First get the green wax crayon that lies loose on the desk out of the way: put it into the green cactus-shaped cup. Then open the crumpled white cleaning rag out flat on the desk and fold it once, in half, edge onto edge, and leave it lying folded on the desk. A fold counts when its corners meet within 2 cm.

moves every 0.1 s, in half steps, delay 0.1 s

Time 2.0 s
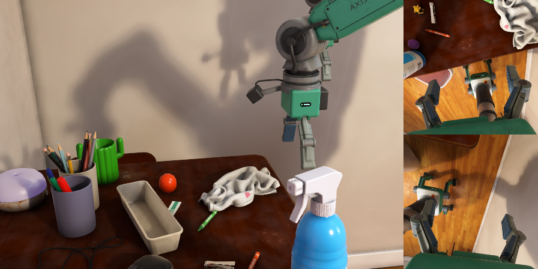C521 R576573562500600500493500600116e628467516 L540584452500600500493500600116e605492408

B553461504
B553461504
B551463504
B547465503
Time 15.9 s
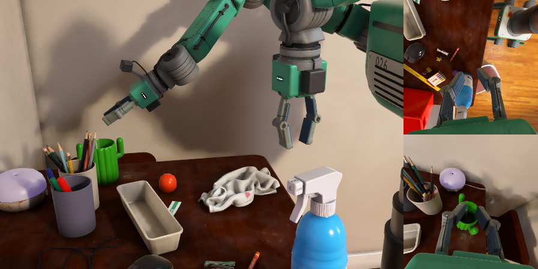C521 R443585520418557491490500599023e537510578 L538569432500600500591499542028e593477379

R578452503505500440500e516482529 L468468549500524500497
R588454501506502430500e505496516 L461462557500530502500
R598460500507500422500e498504502 L454462564500534502495
R609464497507500420500e493508485 L452468570500538500500
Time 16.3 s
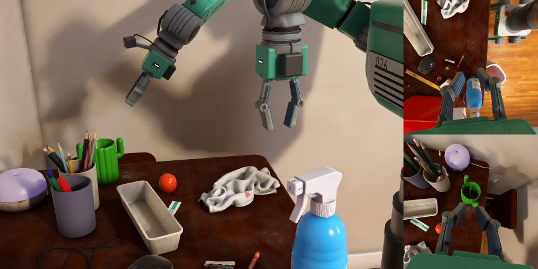C521 R458574521446584495491500600023e542503585 L531563441500600500597500525026e587477385

R615478498506500428500e491510485 L450488574500540500500
R619498498507500442500e496506498 L448514574500540500500
R616522502505500462500e501504514 L450540572502538502500
R610544501502500480500e506502529 L452562568502536502500
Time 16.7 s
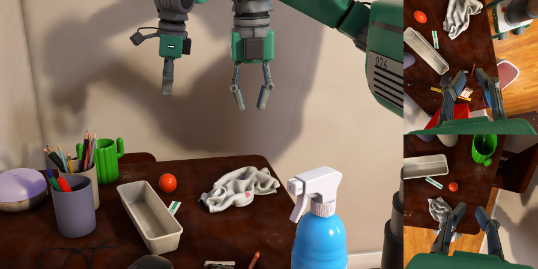C521 R481570520491600499491500600023e542503584 L520561456501600500600499497023e575481397

R606556501e509500533 L454574564502536502500
R602560501e508498527 L456580565500534502500
R602562501e506500521 L459582561500534502500
R600562500500502498500e503502514 L459582561502534502500
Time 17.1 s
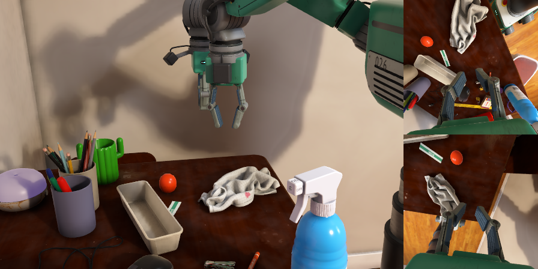C521 R503581520499600500491500600023e544502591 L510576470501600500596499472023e561492409

R596564500e499506506 L459586557502532502500
R590572500e492512497 L459590553502530502500
R576582498e483520487 L466598545500526502500
R560594499e474532476 L473602534500520502500
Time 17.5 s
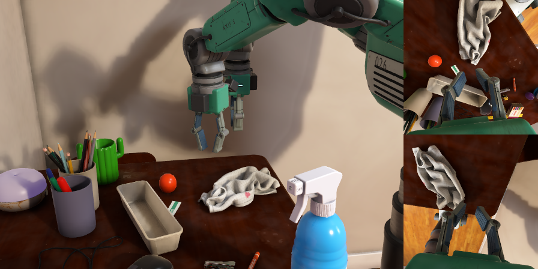C521 R522596521499600500492500600023e545502592 L501594483501600500586499450023e551508422

R540578499 L484584521502512502500
R520538498 L493542507
hold
R504496498 L504496496500500504500
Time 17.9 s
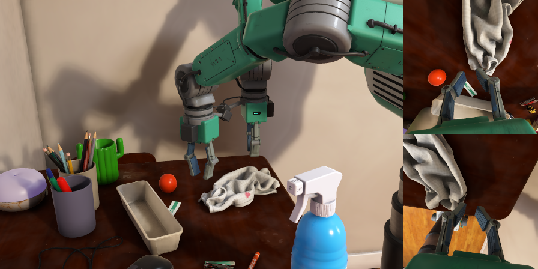C521 R531611521500600500492500600023e541506588 L497611489501600500581499441023e546521429

hold
hold
hold
R502496498
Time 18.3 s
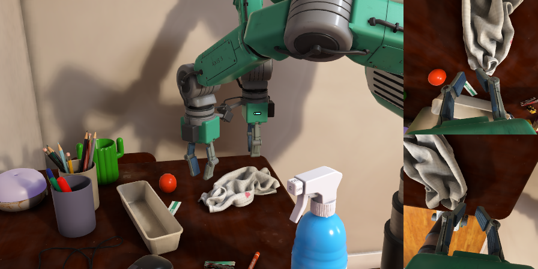C521 R531611521500600500492500600023e541506588 L497611489500600500581500441023e546520429

L502498494
R500496496
hold
hold
L502496498
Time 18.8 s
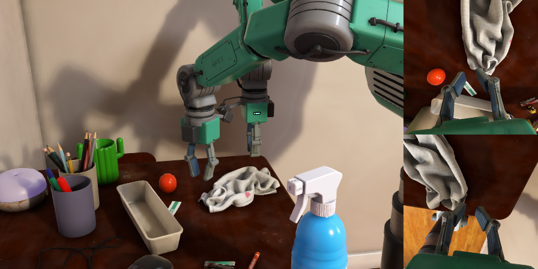C521 R531611520500600500492500600023e541506588 L497611488500600500581500441023e546520428

hold
R502514500494500499500 L500514498
R502538502486500499500 L498538498
R502550502486500497500e486546523 L498552498500498500500
R500546496492500499500e483544507 L500546498
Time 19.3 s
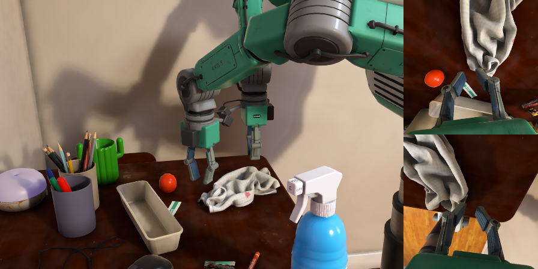C521 R531615520500600495492505600023e540509590 L497614488500600500581500441023e546522429

R503530486e485528487 L502530498
R506514476e488512477 L502514498
R506508478e490512479 L502508496
R503510486e491514485 L502510498
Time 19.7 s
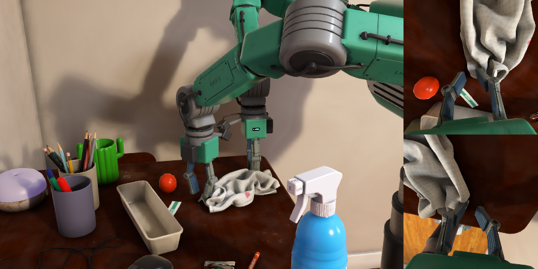C521 R531622518501600492492508599023e537515588 L497622488500600500582500442023e545527430

R501514492498500500500e495510494 L502514498
R502514496e495512494 L502514500
R504510498 L502510498
hold
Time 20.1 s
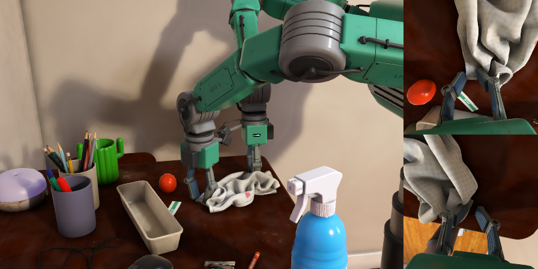C521 R531625516501600491492509599023e536517586 L496625488500600500582500442023e544529431

hold
R502502498500500500477 L502502500500500500477
hold
hold
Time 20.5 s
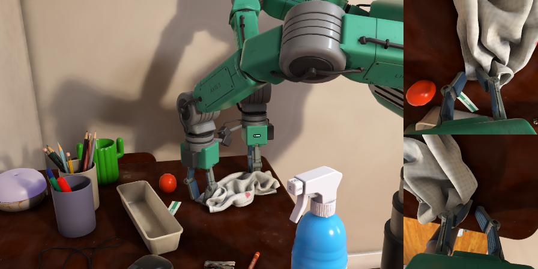C521 R531625517501600491492509599022e536516586 L497625488500600500582500442023e544529431

L502502498
hold
hold
hold
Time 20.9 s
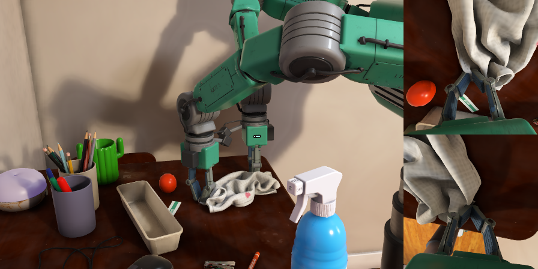C521 R531626516501600491492509599000e536517586 L497625488500600500582500442004e544529431

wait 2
R502480502502498500510
R501460508506498501524
R499446516510500501500
R496448520514500501500e514472503
